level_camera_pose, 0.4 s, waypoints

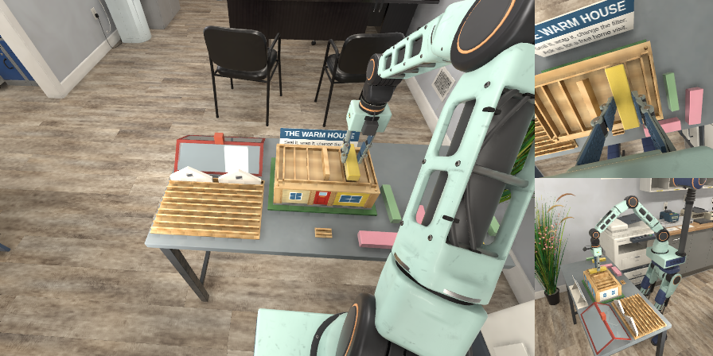R 265 577 552, -1 100 0, 100 1 -7, 35. Base. Camera 729, 0 78 63, 100 0 0
R566644388499600500600501493035 B500500500

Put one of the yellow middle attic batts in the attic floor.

R566645388499600500600501493029
